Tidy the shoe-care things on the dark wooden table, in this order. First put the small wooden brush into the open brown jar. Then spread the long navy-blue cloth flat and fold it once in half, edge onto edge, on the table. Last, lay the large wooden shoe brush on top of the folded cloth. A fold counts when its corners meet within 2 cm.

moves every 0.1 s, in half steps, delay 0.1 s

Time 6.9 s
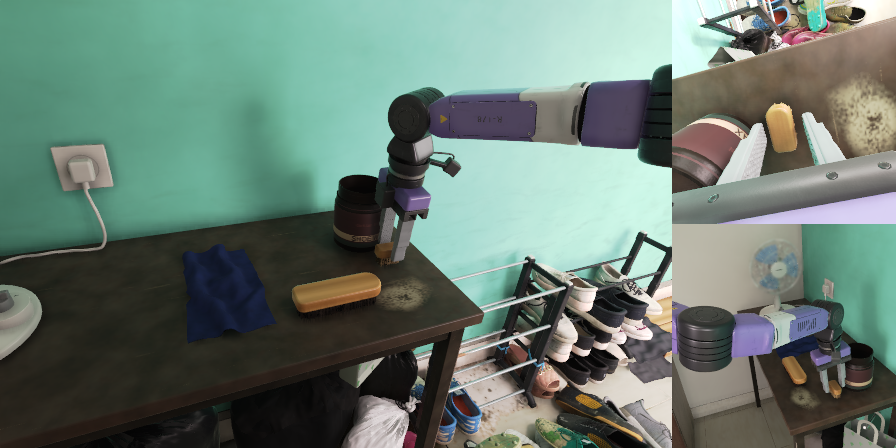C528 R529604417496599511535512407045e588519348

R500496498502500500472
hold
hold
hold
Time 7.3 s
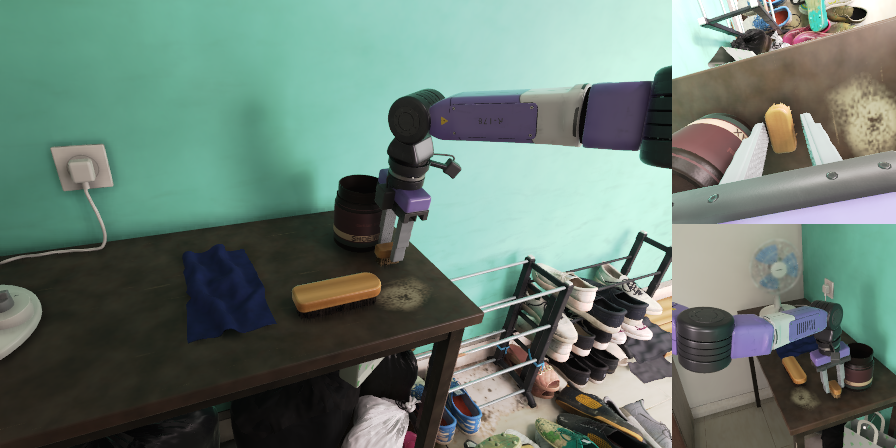C528 R529604417496599512535513407028e588519348

hold
hold
R500488498
R500476498
R500456498
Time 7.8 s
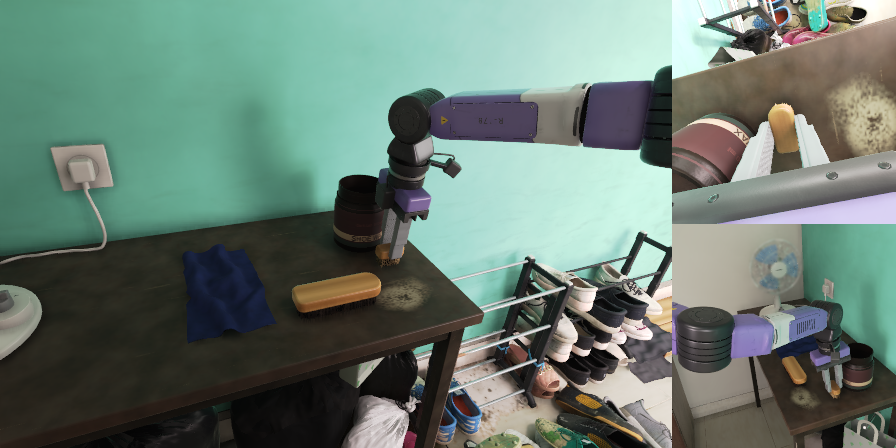C528 R529603417496599512535513407027e589518348

R498438498498500500500
R500416498496500500500
R500404498496498498500
R498398500496498498500
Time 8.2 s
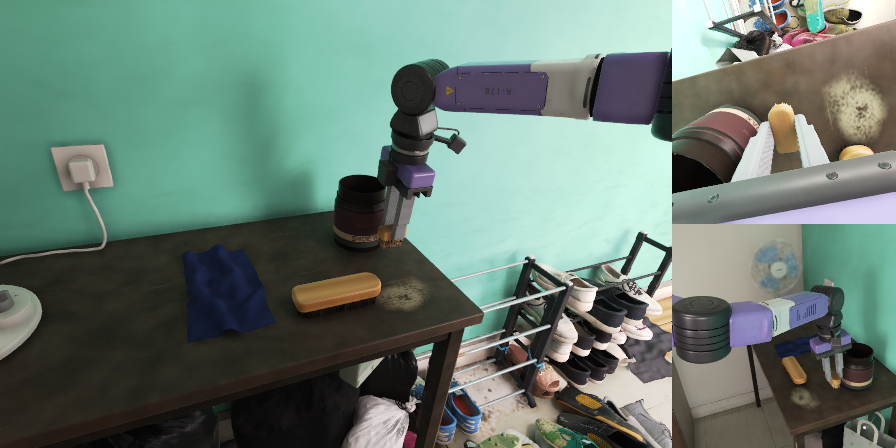C528 R529588417496599510535511407027e590508349

R494400503494500497500
R486416518494500497500
R476440533
R464466548
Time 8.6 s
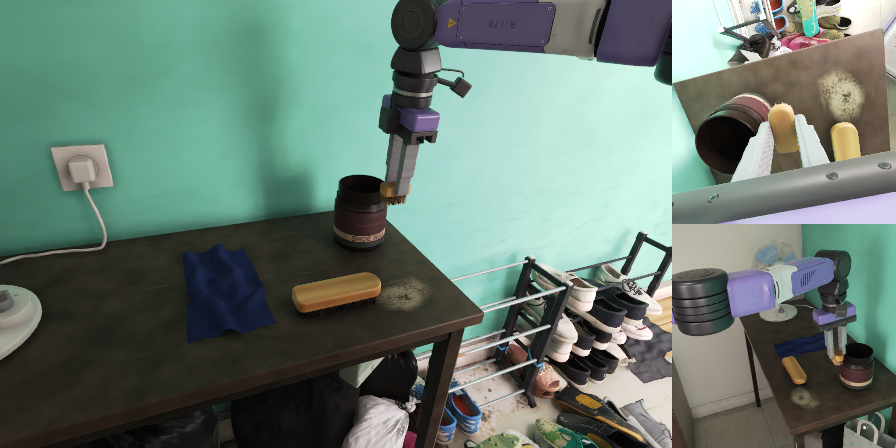C528 R527568420498600507535507407027e582498352

R457482561502500498500
R455492561504500498500
R460494554
R473496539504500500500
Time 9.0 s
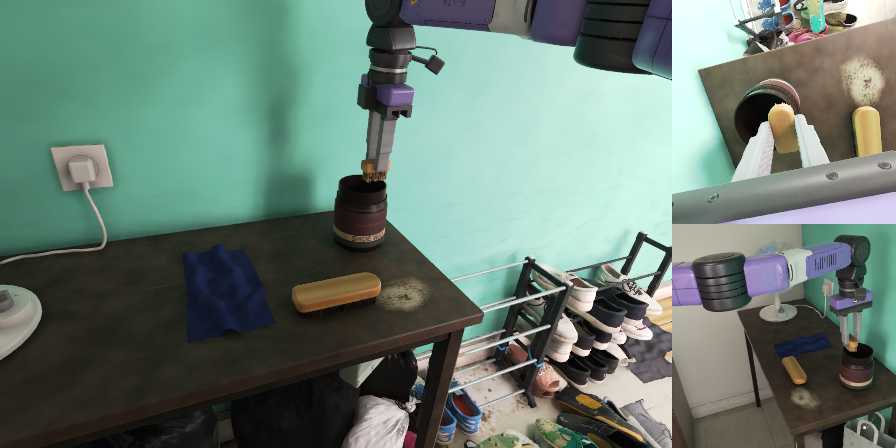C528 R517565433498600507535507407027e561498356

R483496524
hold
hold
hold
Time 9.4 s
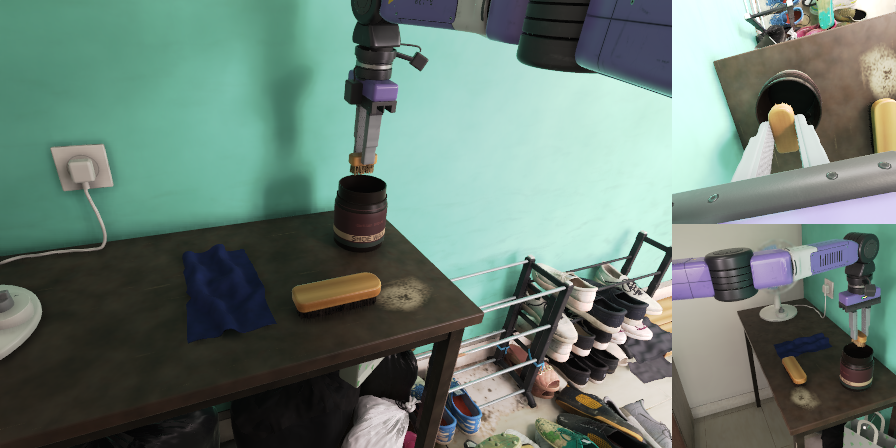C528 R514565438498600508536508407027e555498357

hold
R502506500502500500500
R502518502
R502536502502500500500
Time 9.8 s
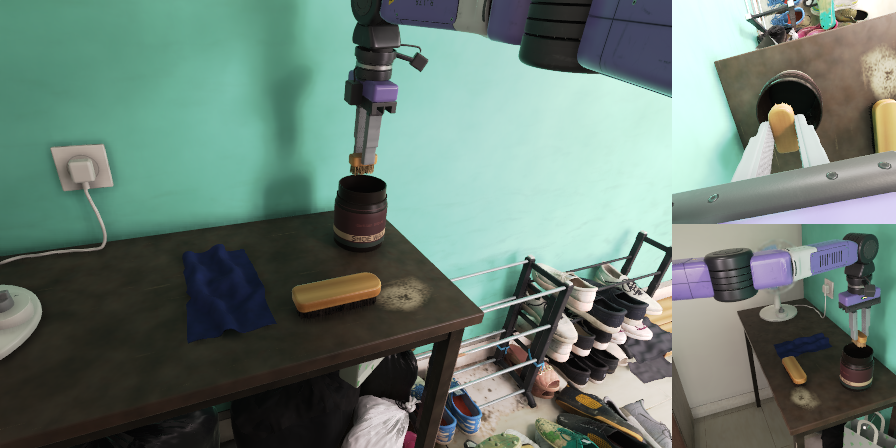C528 R514567438498600509536509407027e556499357

R502554502
R502564500502500500500
R498566500
R500568500
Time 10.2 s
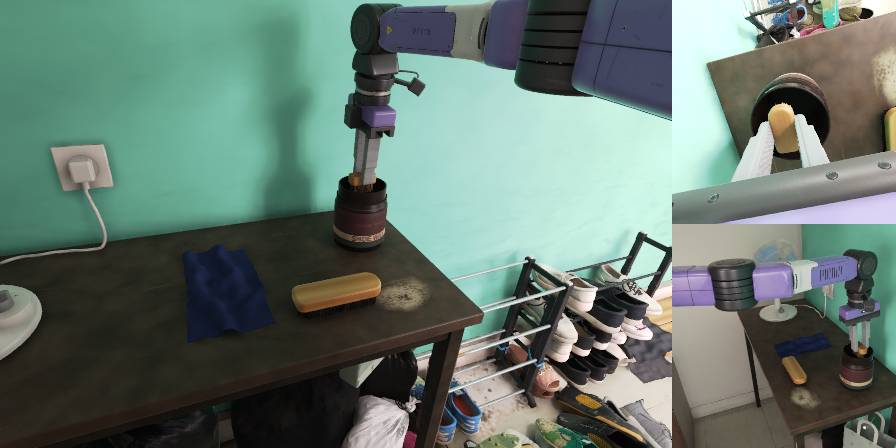C528 R515579439498600510536510407027e555507357

R500570498
R498566498
R498558498
R500544498
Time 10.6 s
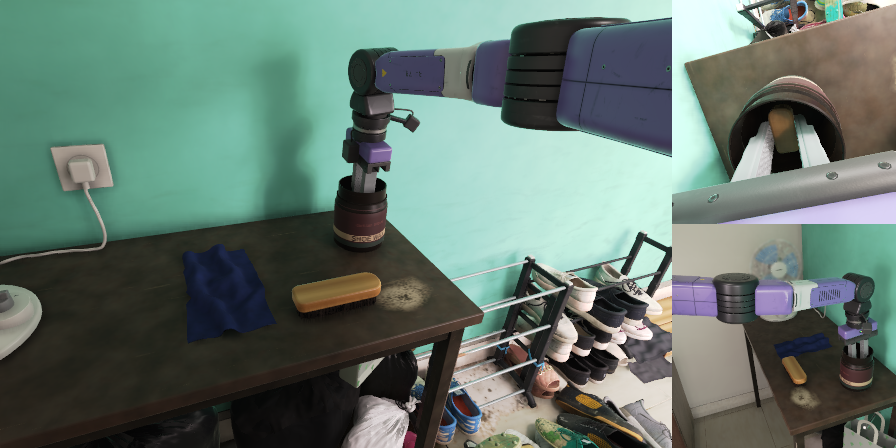C528 R514595439498600510536510407027e552515356

R500532498
R500518498
R500508500502500500512
hold
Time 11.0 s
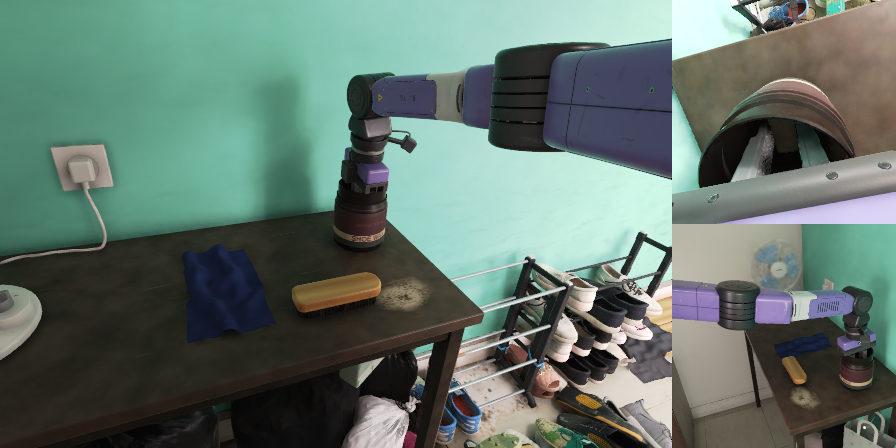C528 R514602439498599510536510407027e551518355

hold
R500498498
hold
hold
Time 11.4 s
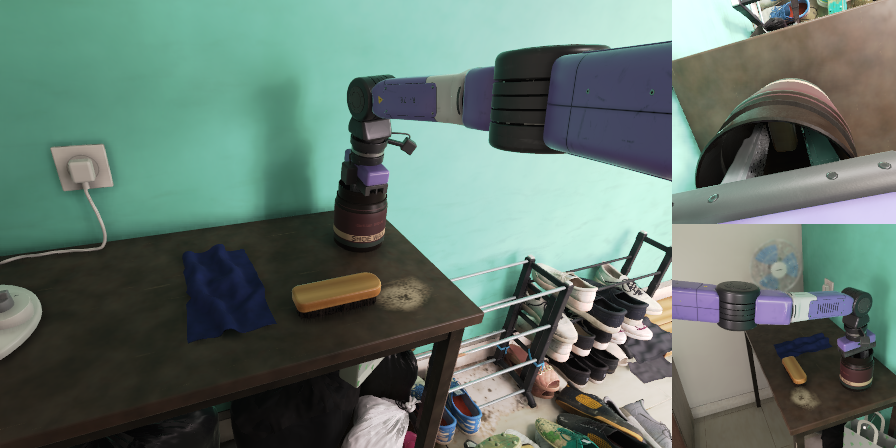C528 R514603439498599511536511407039e551518355

hold
R500482498
R500462498
R502436498
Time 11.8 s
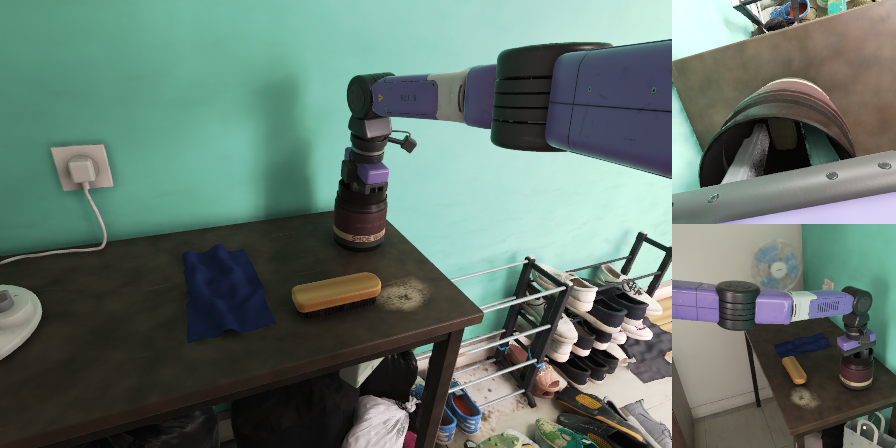C528 R514599439498599511536511407039e553516356

R500414498
R500402496498500500500
R493400493498500500508
R478416481496500500500
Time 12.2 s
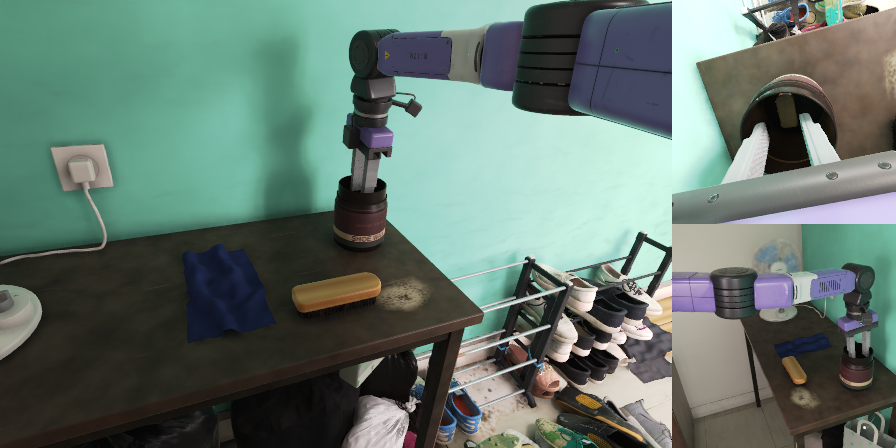C528 R514579438498599510536510407040e556506357

R458438467494500499522
R432466448490500499500
R413488434488500497511
R406504429490500497500
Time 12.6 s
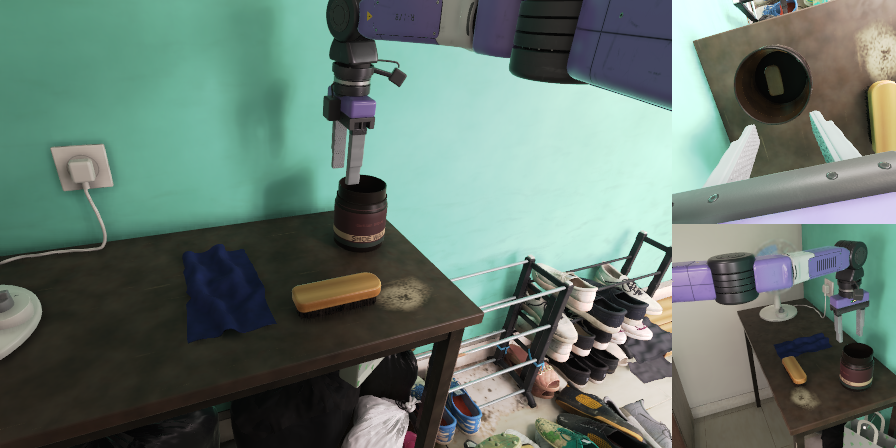C528 R500571428499600504536504407073e551501357

R405514431492500499506e460516499
R405524431
R405530431498500500507
R407534433
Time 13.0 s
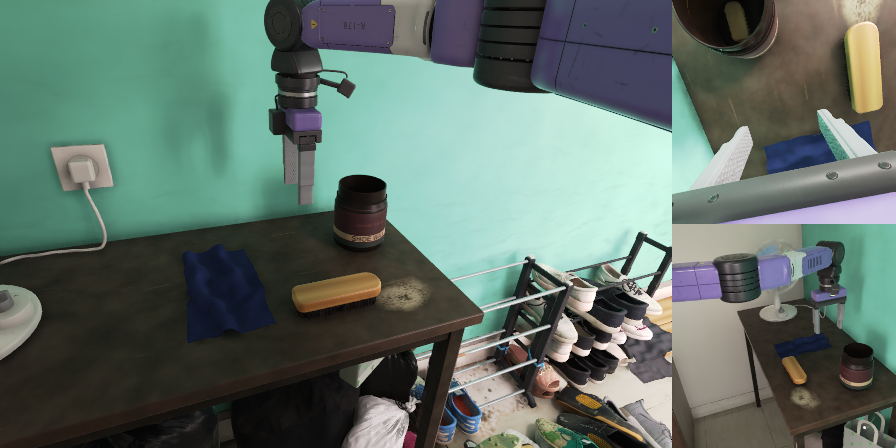C528 R479577413500600500536500407086e543504356

R407536435500502500506
R405536433
R407536433500500502506
R413534437
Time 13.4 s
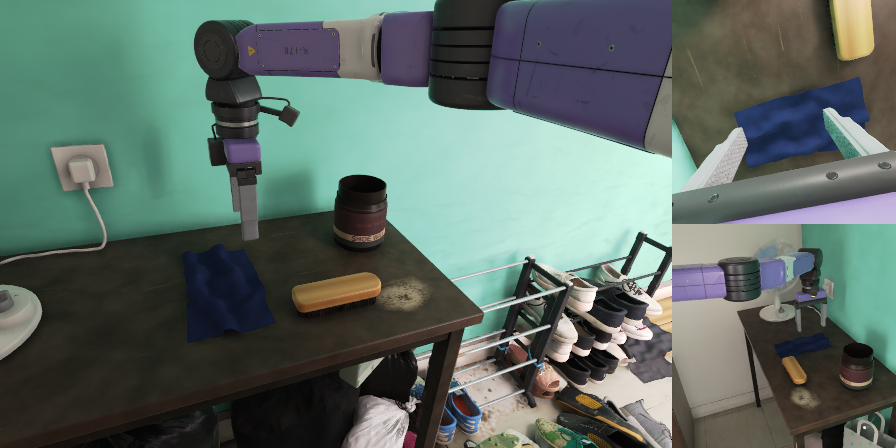C528 R457585398500600500535500406098e530509354

R420530442
R441522457500500500500
R463510474
R483502488
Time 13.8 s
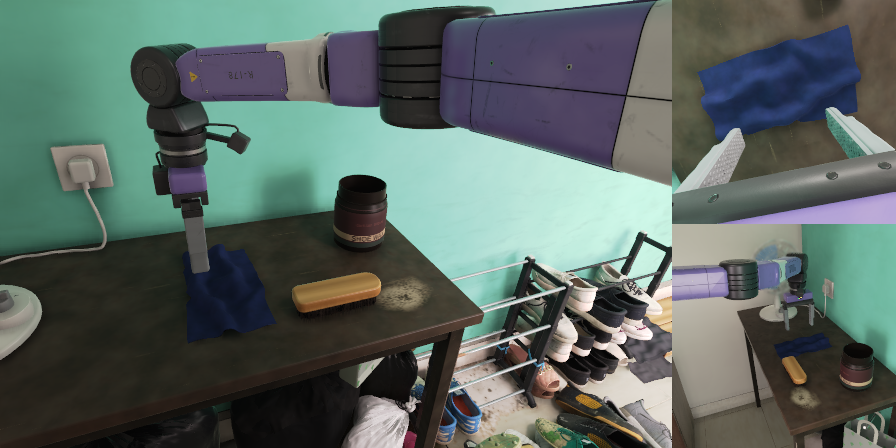C528 R444591389500600500535500406098e519512351

hold
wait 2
R500496498
R500498498
R500510500
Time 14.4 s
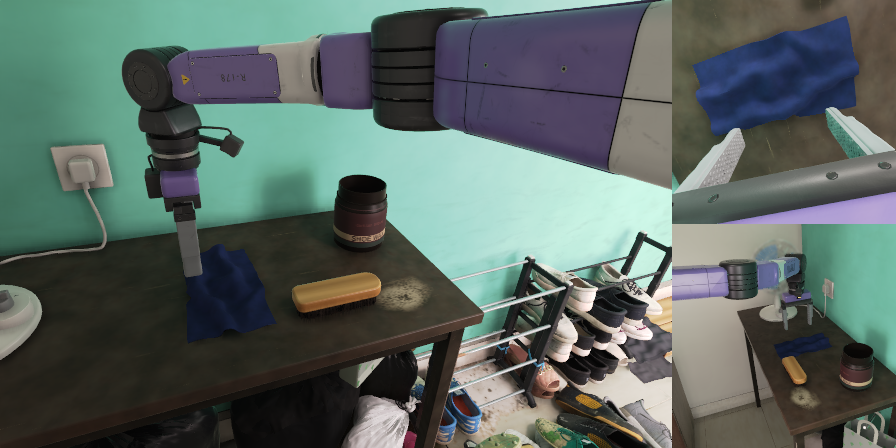C528 R443591388500600500535500406098e519512351

R500526500
R498546502
R498558504
R498554502
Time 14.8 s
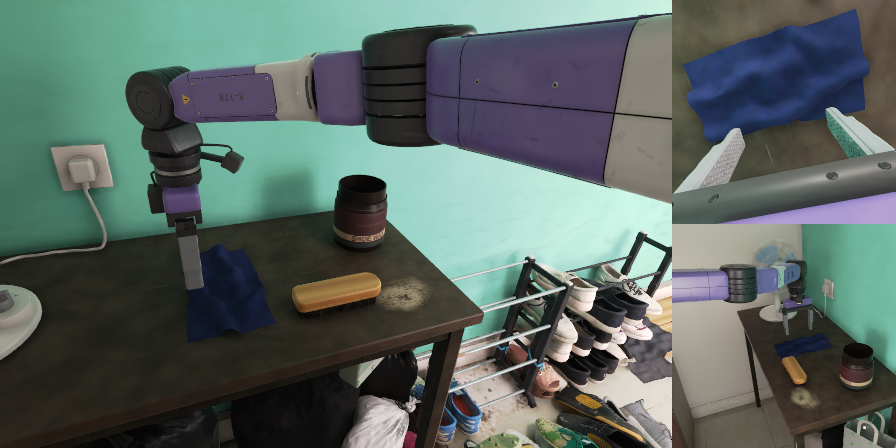C528 R443601389500600500535500406098e516517349

R498542500
R500528500
R500516500
hold
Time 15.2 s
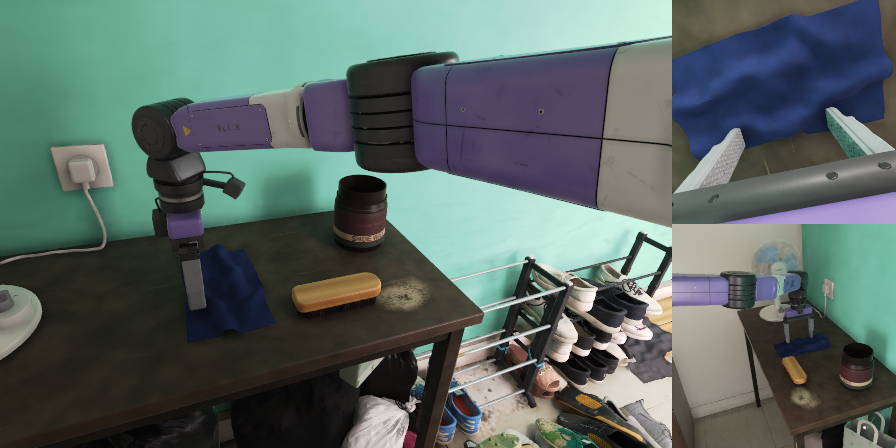C528 R442609389500600500535500406098e514521347

hold
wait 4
R502498500
hold
hold
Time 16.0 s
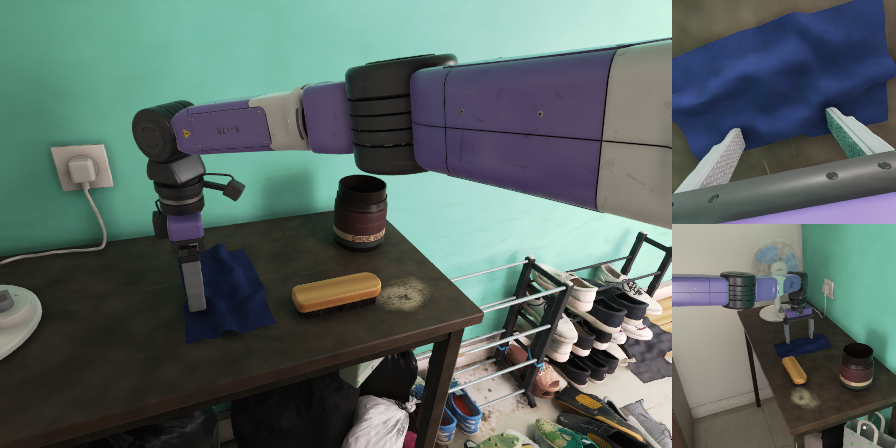C528 R443609390500600500535500406098e514522347

R500496498
hold
R500500498
R502504498
R502506498
R500502498500500500503
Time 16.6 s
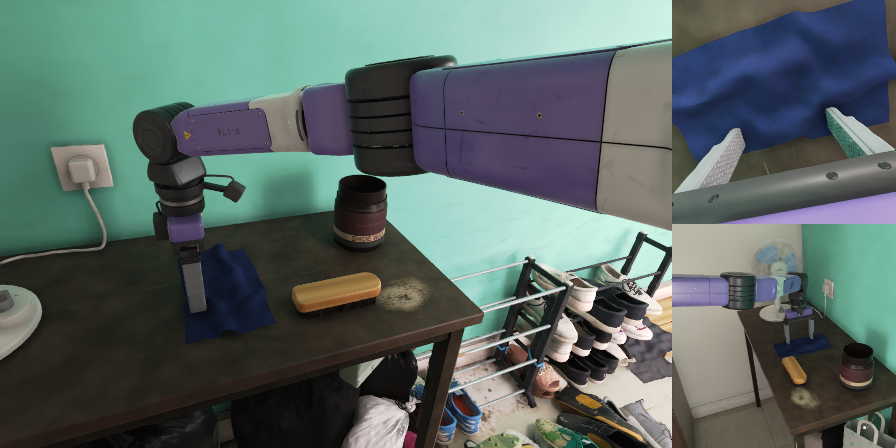C528 R443610389500600500535500406098e514522347

R496500498
R491500495500500500504
R483500492
R477500489500500500503
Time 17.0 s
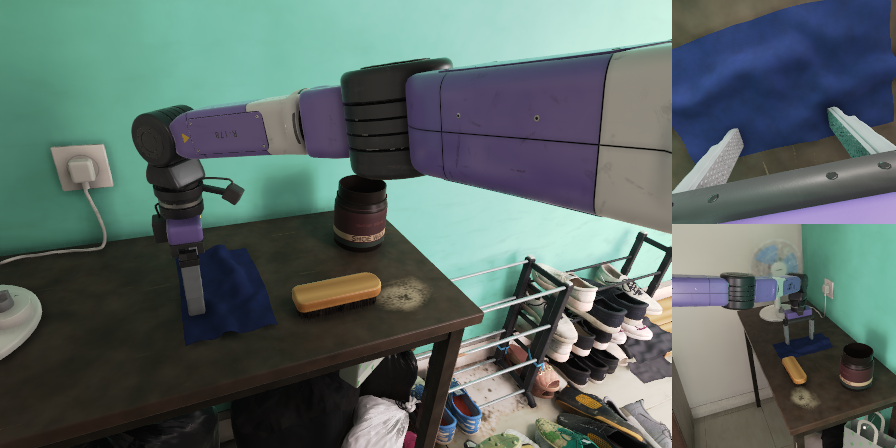C528 R441610389500600500535500406102e512522346

R474500485
R474502481
R481502472
R494500465500498500500
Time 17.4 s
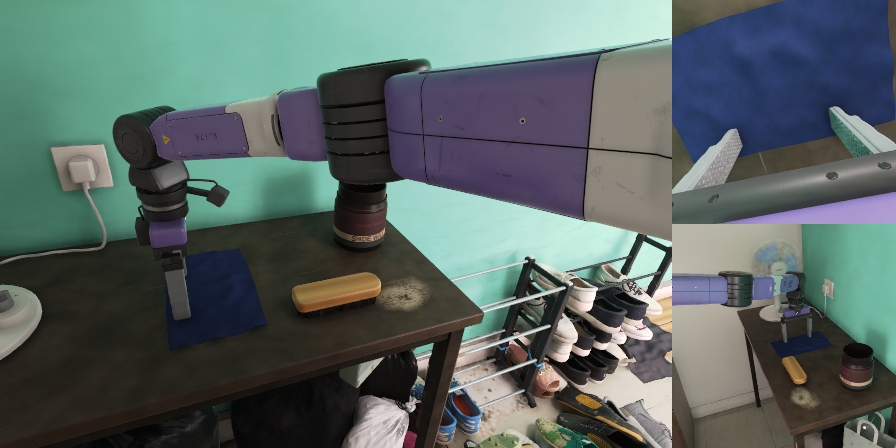C528 R435610386500600500535500406105e508523344

R505502458
R513502453500500500504
R518502448
R518502448500498500500
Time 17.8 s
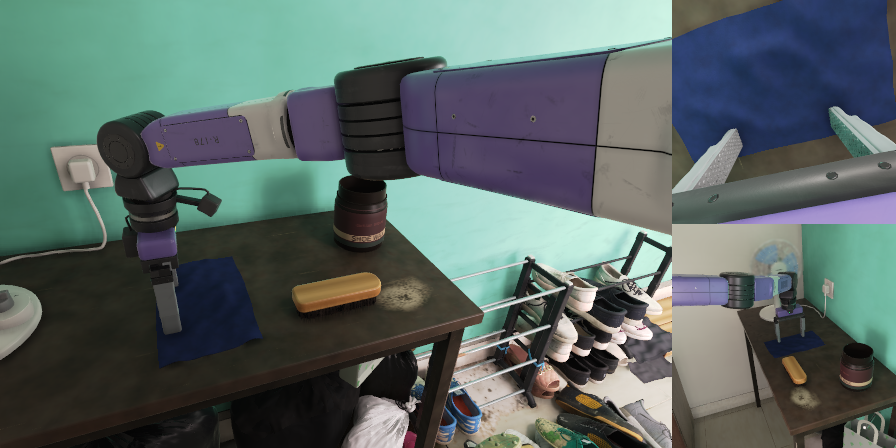C528 R437610377500600500535500407105e516522348

R515502453
R515502459
R512502469
R507502479
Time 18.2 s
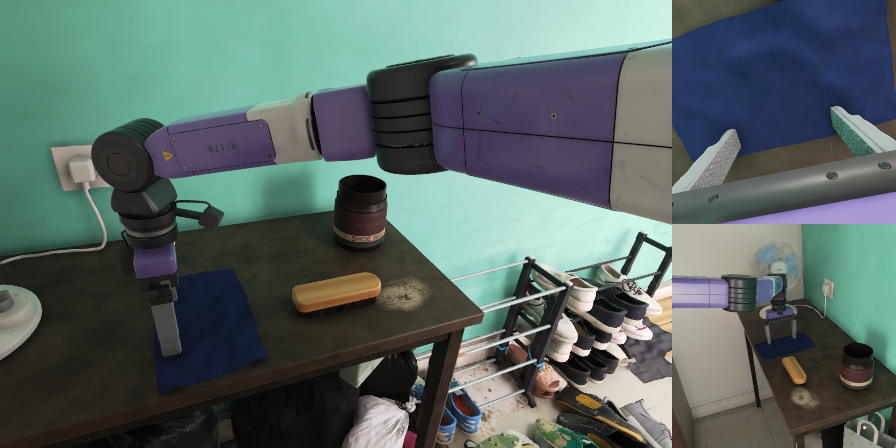C528 R440610367500600500536500407109e521522350

hold
hold
hold
R504494498
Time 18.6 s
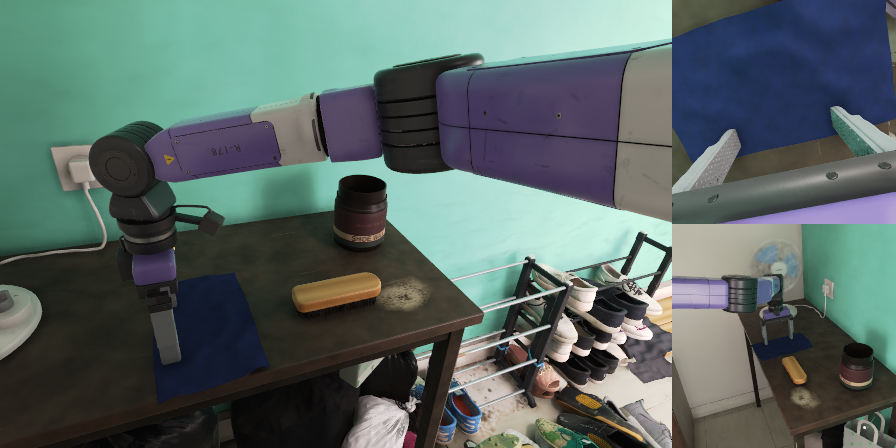C528 R440610366500600500536500407109e521522350

R504484502500500500490
R504468519500500500490
R508458537500500500463
R511456562
